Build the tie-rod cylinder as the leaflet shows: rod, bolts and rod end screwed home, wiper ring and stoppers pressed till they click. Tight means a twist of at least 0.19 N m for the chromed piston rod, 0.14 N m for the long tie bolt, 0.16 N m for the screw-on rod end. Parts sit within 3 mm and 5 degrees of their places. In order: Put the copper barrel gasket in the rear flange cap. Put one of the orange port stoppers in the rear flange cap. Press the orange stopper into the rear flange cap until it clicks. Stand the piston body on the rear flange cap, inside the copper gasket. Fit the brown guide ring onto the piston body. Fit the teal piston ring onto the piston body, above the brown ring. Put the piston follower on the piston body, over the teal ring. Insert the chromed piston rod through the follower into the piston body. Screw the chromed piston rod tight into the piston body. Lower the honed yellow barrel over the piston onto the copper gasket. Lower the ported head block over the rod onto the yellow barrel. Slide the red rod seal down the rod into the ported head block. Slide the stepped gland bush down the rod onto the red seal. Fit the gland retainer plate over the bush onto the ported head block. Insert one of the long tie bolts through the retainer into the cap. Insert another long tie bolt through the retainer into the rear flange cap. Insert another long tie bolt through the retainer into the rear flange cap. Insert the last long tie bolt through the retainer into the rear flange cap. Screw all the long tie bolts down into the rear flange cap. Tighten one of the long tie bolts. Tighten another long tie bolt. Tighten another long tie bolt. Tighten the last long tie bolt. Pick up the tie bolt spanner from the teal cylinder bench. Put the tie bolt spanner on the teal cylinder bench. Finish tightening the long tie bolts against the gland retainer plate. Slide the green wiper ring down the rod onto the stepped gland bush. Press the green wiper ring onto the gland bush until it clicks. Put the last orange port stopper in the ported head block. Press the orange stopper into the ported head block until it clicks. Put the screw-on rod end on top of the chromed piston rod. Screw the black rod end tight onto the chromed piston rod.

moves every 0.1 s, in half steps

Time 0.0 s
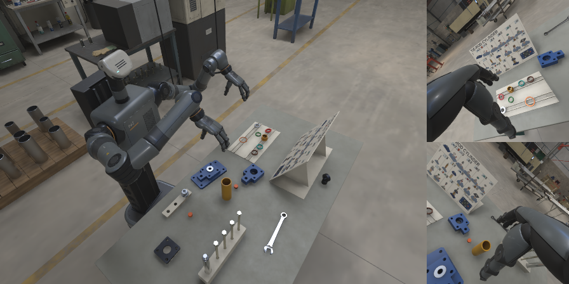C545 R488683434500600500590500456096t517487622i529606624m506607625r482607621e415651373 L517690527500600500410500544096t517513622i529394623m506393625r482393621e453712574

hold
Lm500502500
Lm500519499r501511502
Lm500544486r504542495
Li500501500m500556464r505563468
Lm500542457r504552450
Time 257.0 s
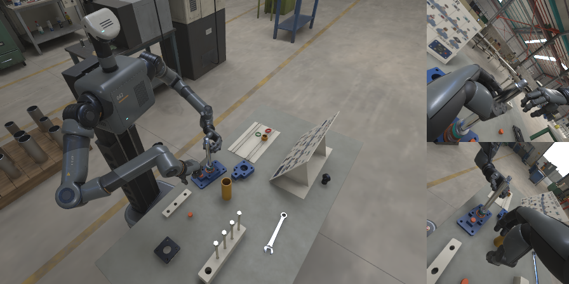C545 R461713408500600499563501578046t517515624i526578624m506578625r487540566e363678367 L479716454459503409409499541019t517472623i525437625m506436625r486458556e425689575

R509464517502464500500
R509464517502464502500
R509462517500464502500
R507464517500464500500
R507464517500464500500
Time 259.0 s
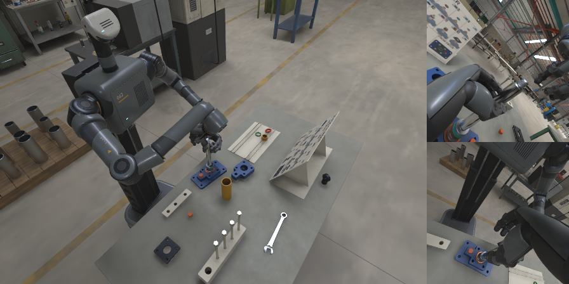C545 R472691435499600500434500576046t517515624i526578624m506578625r487540566e417655376 L479716454459503409409499541019t517472623i525436625m506436625r486458556e425689575

R513504536500464500500e545466534
R514502538500464500500e544462536
R515502538500466500500e543464541
R515504536500466500500e539466543
R513504536500464500500e538466548
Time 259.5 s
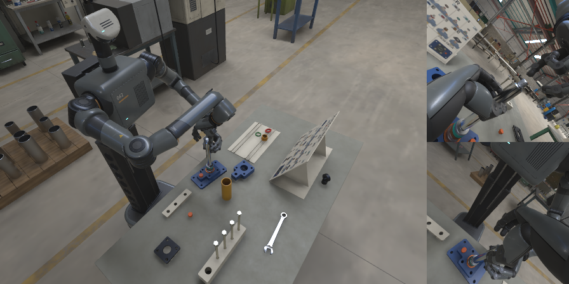C545 R476692445499600500413499549046t517515624i526578624m506578625r487540566e429645387 L479716454459503409409499541019t517472623i525436625m506436625r486458556e425689575

R515504534500464498500e536466550
R512502530500472498500e526466540
R509502523500480500500e518470531
R504500511500488500500e507482515
hold
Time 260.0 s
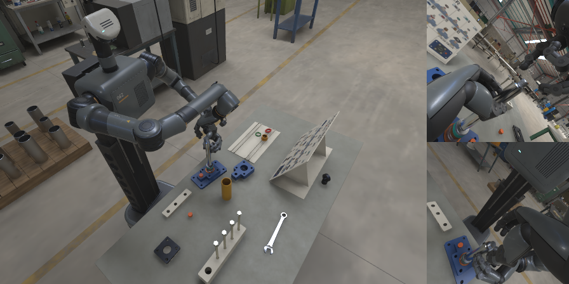C545 R479693452499600500404500528046t517515624i526578624m506578625r487540566e435637397 L479716454459503409409499541019t517472623i525436625m506436625r486458556e425689575

R500500498
hold
R500502500
R500510502 Lt502479494
R500522502
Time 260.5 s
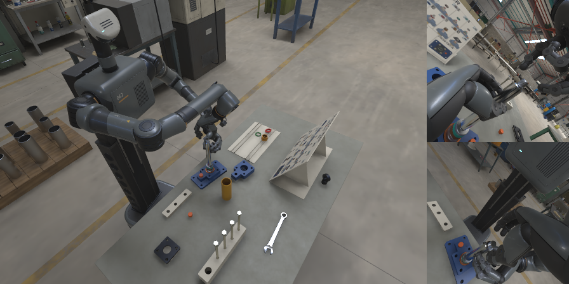C545 R479694452500600500404500527046t517515624i526578624m506578625r487540566e435638397 L479716454459503409409499541019t517472623i525436625m506436625r486458556e425689575

R500530500
R500534500
R500534500
R500532500
R500526500
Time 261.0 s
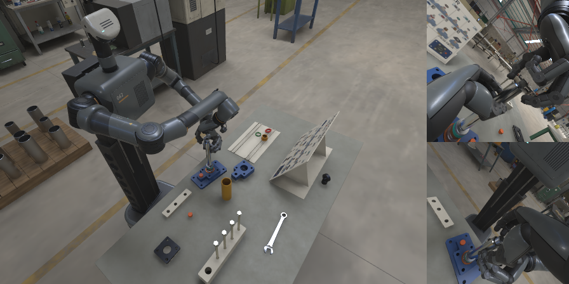C545 R479703452499600500404500528046t517515624i526578624m506578625r487540566e435642398 L479716454459503409409499541019t517472624i525436625m506436625r486458556e425689575

R500518500
R500510500
hold
hold
hold
R498498500t500505500i500495500m500495500
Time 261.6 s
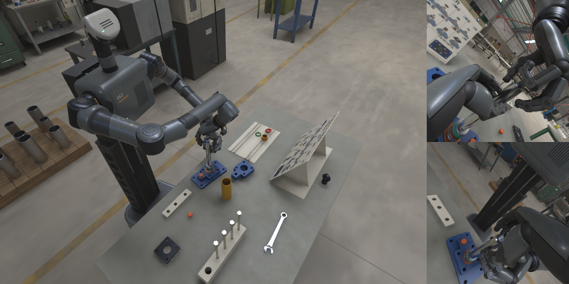C545 R479705452500600500404500527046t517515624i526578624m506578625r487540566e435644398 L479716454459503409409499541019t517472624i525436625m506436625r486458556e425689575

R498500498
R498500498t500505500m500495500
Rt500504500i500496500m500495500
Rt500504500i500496500m500495500
Rt500504500i500496500m500495500
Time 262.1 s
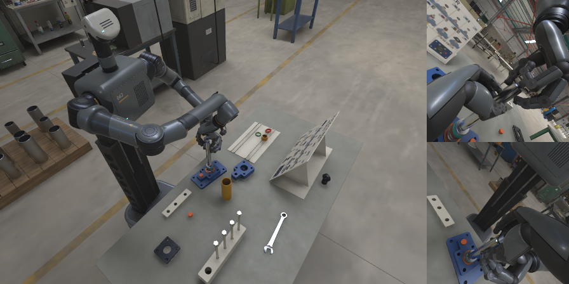C545 R478705452500600500404500527033t517522624i526571624m506570625r487540566e434644398 L479716454459503409409499541019t517472624i525436625m506436625r486458556e425689575

Rt500504500i500496500m500495500
Rt500504500i500496500m500495500
Rt500504500i500496500m500495500
Rt500504500i500496500m500494500
Rt500504500i500496500m500500499
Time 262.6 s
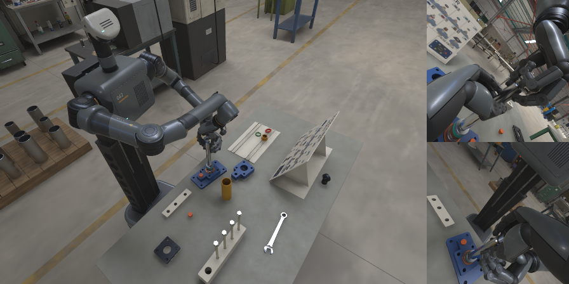C545 R478705452500600500404500527021t517527624i525565624m506564626r487540566e434644398 L479716454459503409409499541019t517471624i525436625m506436625r486458556e425689575

Rt499500500i500496500 L500498500
Ri500496500
Rt500499500i500495500
Rt500503500i500499500
Rt501508498i500498499m500497499r500501499 L500500500t502483495i499510497m500506498
Rt501512497i500496498m500495499r500500497 Lt501494498i500504499m500502499
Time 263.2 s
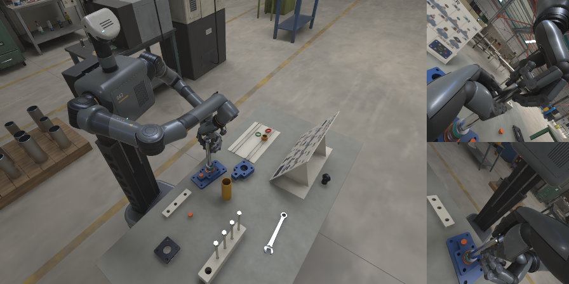C545 R478705451500600499404500528018t517529624i525562625m506565624r487540566e434644398 L479716454459503409409499541019t517472624i525436625m506436625r486458556e425688576

R500500502t501513496i500494498m500494498 Lt500501500i500499500m500499500
Rr500500497 L500502500t500501500i500499500m500499500
Rr500500497 L498504500t500501500i500498500m500498500
Rr500500497 L498506498t500501500i500498500m500497500
Rr500500497 L497506496t500503500i500496500m500496500
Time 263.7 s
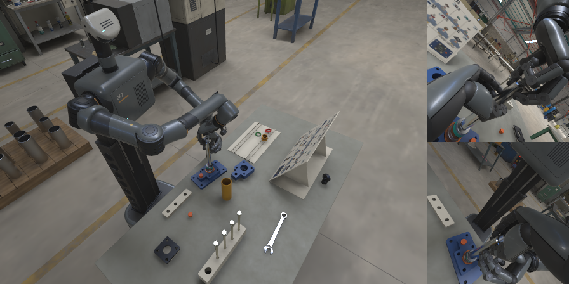C545 R478705452500600500404500527017t517530623i525561624m506565624r487540561e435644398 L479717454459503409409499541025t517474624i525434626m506432625r486458556e425689575

L497506494t500503500m500498500
Rr500501497 L497508493t500502500i500497500r500501502
L494510489t500499500r500501505
L491512487i500500499r500501505
Rr500501499 L493512487i500501499r500501506
